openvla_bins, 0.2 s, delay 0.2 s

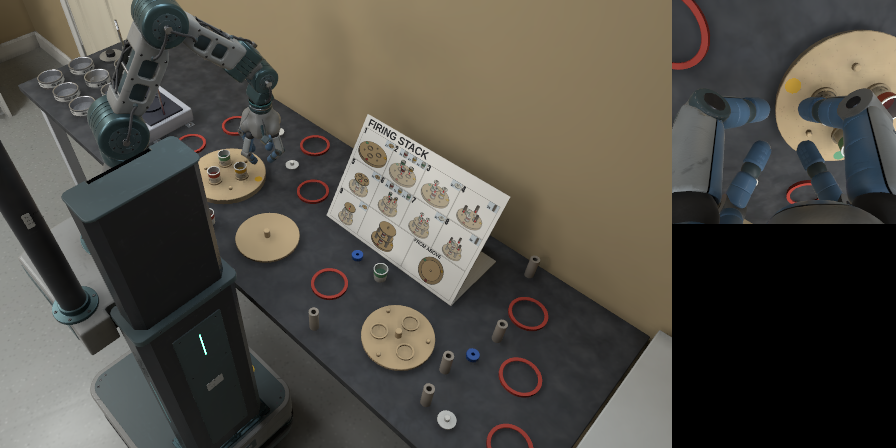R -207 -200 1589, -9 62 78, -83 -47 29, 45, tips 0 -32 158, 32 0 158, 0 32 158, -33 0 158. Base. Camera 1907, 0 -67 -74

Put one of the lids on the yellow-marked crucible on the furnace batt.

154 126 130 125 148 149 72 128 128 128 128 128 128 128 128 128 128 128 128 128 128 128
